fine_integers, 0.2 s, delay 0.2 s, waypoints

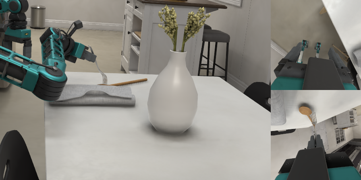R 601 -284 870, 91 -11 -41, 11 99 0, 9. L 472 -25 829, 0 0 -100, 0 -100 0, 94. Camera -680 -1353 1232, 80 53 -27, 57 -81 8
60094,-28418,87034,1118,19887,-765,898,47225,-2462,82859,-31413,-29,9,9400

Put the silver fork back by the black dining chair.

60029,-28141,89423,1944,19739,-173,1,47225,-2466,82964,-31414,-32,2,9400
